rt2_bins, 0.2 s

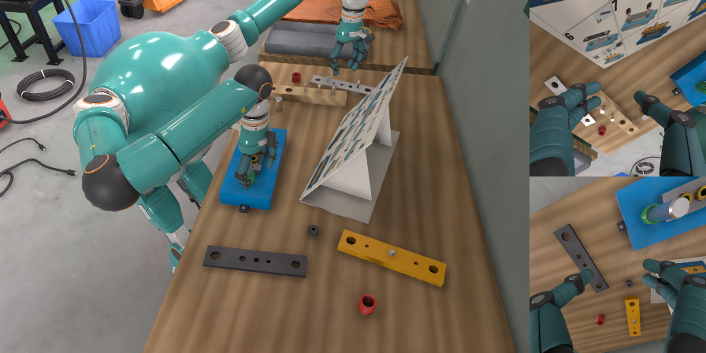R 432 -108 180, -1 1 -100, -9 100 1, 65, tips 0 -41 141, 12 40 142, -12 41 142. L 408 380 213, 0 0 -100, -36 -93 0, 45, tips 0 31 145, 12 -30 146, -12 -31 146. Base. Camera 801 -593 784, -41 57 -71, 82 57 -1

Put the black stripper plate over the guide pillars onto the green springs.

0 149 94 95 127 128 160 123 128 128 128 128 128 128 128 128 128 128 128 128 128 128 128 164 128 128 128 128 128 128 128 128 128 128 128 128
